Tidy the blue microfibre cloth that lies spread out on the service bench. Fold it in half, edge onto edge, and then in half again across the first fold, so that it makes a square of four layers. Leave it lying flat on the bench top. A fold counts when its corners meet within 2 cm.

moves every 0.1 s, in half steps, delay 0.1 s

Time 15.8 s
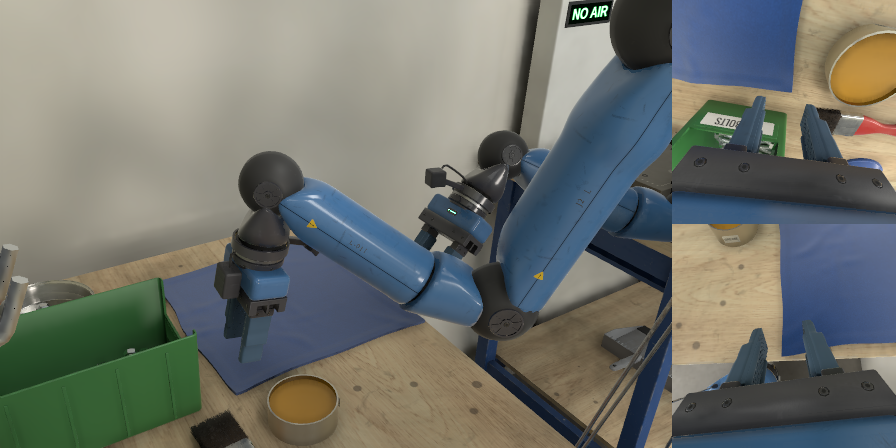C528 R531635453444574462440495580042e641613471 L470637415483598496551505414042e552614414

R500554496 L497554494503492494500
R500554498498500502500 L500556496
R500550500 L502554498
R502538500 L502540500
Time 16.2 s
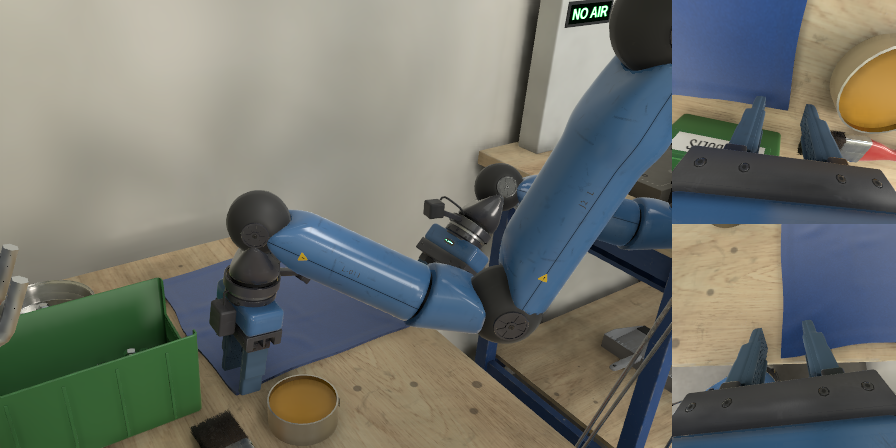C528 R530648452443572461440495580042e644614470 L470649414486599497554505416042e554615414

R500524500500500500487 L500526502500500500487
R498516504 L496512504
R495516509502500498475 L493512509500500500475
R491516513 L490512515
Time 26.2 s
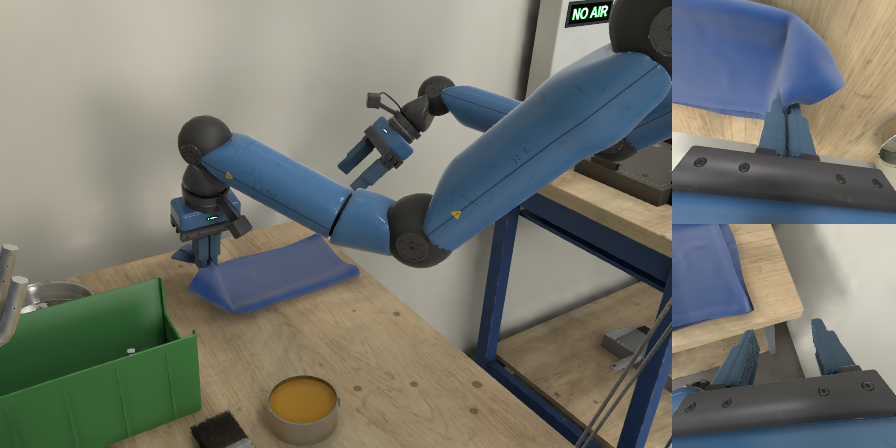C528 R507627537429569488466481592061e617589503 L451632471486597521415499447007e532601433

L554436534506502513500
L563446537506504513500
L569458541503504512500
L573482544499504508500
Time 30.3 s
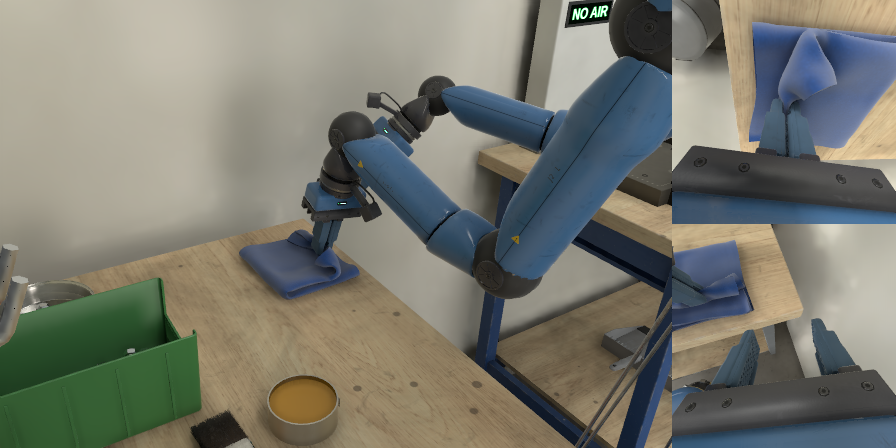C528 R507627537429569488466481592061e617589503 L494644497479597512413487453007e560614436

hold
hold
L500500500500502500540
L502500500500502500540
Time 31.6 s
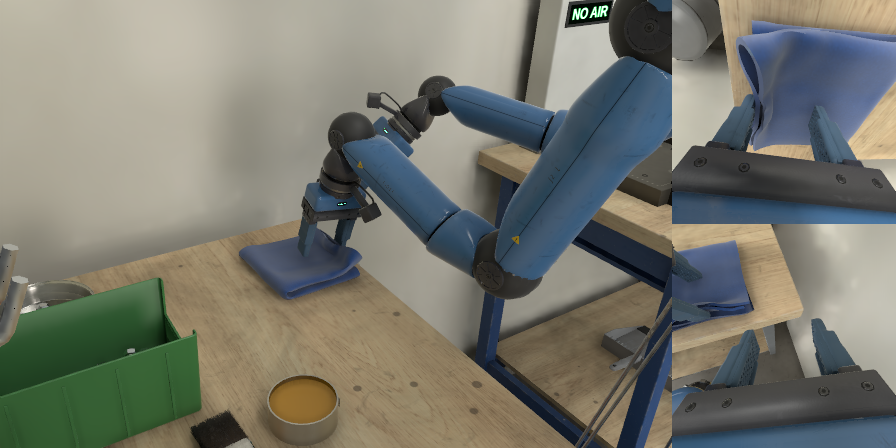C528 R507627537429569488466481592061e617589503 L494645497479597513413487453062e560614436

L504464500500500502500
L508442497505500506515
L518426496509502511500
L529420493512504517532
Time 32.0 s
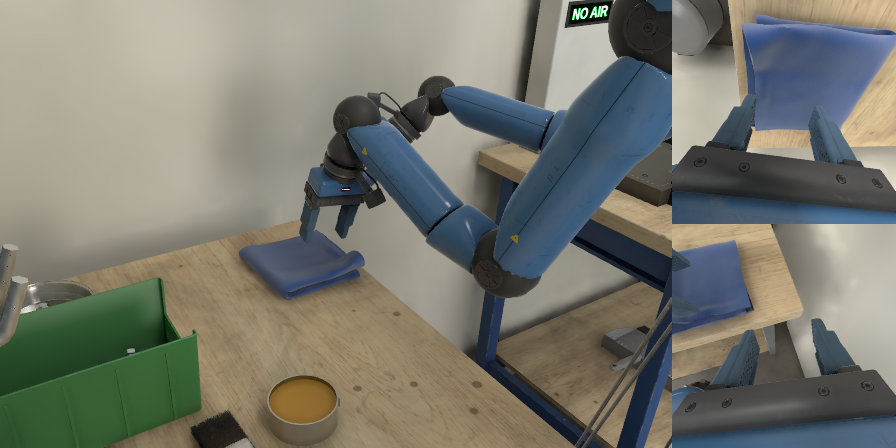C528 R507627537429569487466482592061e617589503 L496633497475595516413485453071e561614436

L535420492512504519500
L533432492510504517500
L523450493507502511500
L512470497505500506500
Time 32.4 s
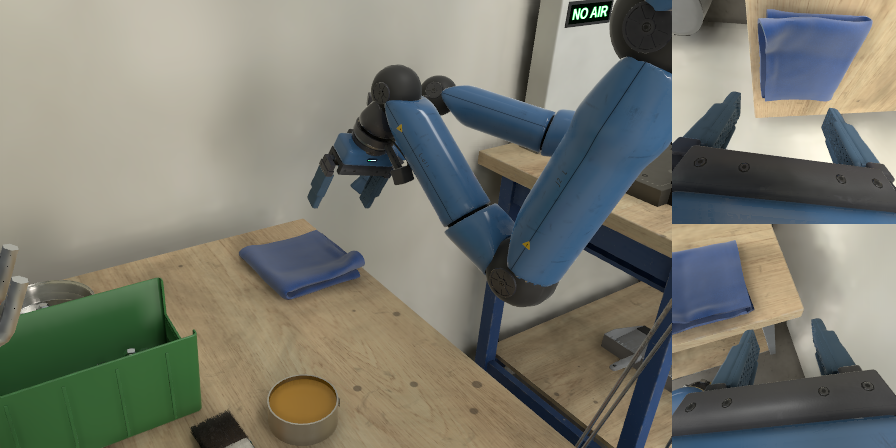C528 R507627537429569488466481592061e617589503 L503618495463590524414478454094e565615434

L504488500
hold
hold
hold
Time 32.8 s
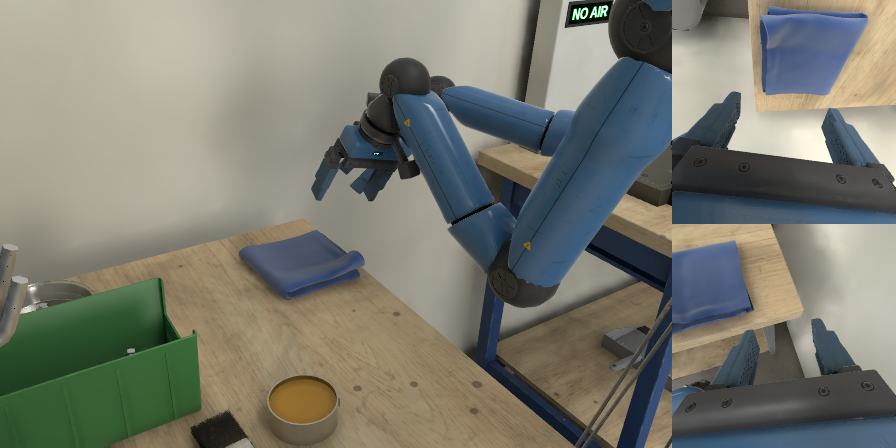C528 R507627537429569488466482592061e617589503 L504616495463589525414477454094e565615434

hold
hold
hold
hold
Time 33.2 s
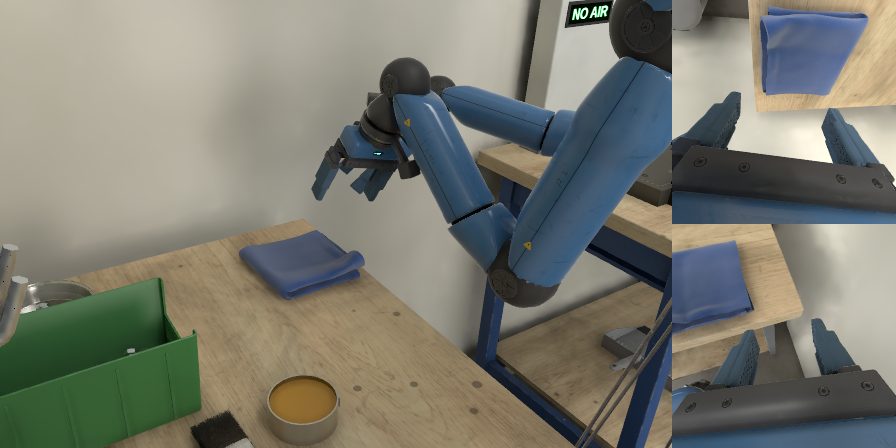C528 R507627537429569488466481592061e617589503 L504616495463589525414477454094e565615434

hold
hold
hold
hold
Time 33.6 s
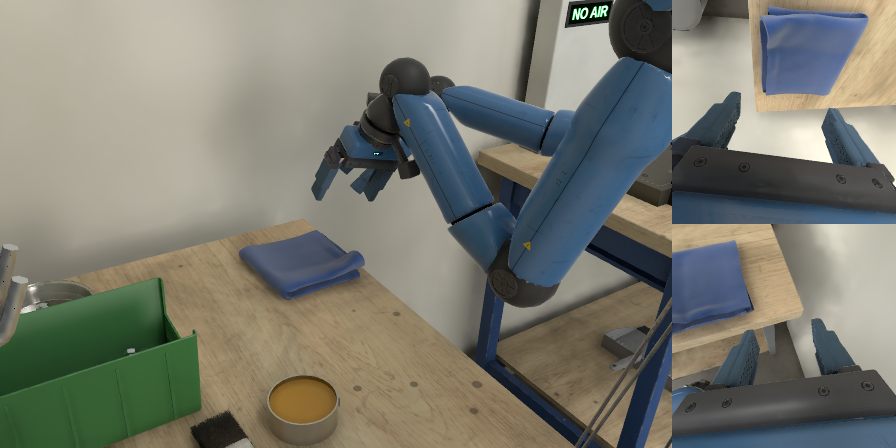C528 R507627537429569488466481592061e617589503 L504616495463589525414477454094e565615434

done
